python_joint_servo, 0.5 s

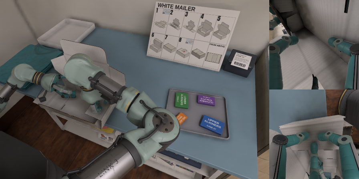R joints 78 30 -72 115 120 -126 -15, 471 -102 957, 17 5 -98, -75 65 -10, 21, tips 0 -21 144, 15 9 142, -15 8 142. L joints 28 29 -20 102 -119 82 122, 522 87 912, 26 -86 -43, -28 36 -89, 76, tips 0 43 146, 41 -24 147, -41 -24 147. Torso joints 355. Base. Camera 168 -425 1511, 58 30 -76, 40 -91 -6
right.servo_j([1.361, 0.528, -1.253, 2.007, 2.102, -2.199, -0.254])
right.gripper.move(0.021)
right.move_thumb(0.000, -0.021, 0.144)
right.move_index(0.015, 0.009, 0.142)
right.move_middle(-0.015, 0.008, 0.142)
left.servo_j([0.494, 0.514, -0.346, 1.785, -2.079, 1.430, 2.124])
left.gripper.move(0.076)
left.move_thumb(0.000, 0.043, 0.146)
left.move_index(0.041, -0.024, 0.147)
left.move_middle(-0.041, -0.024, 0.147)
torso.move(0.355)
base.move(0.000, 0.000, 0.000)

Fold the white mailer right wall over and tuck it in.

right.servo_j([1.362, 0.518, -1.252, 1.981, 2.134, -2.212, -0.307])
right.gripper.move(0.049)
right.move_thumb(0.000, -0.029, 0.146)
right.move_index(0.035, 0.019, 0.149)
right.move_middle(-0.025, 0.015, 0.146)
left.servo_j([0.492, 0.514, -0.345, 1.788, -2.081, 1.431, 2.124])
left.gripper.move(0.100)
left.move_thumb(0.000, 0.082, 0.142)
left.move_index(0.042, -0.024, 0.146)
left.move_middle(-0.038, -0.024, 0.146)
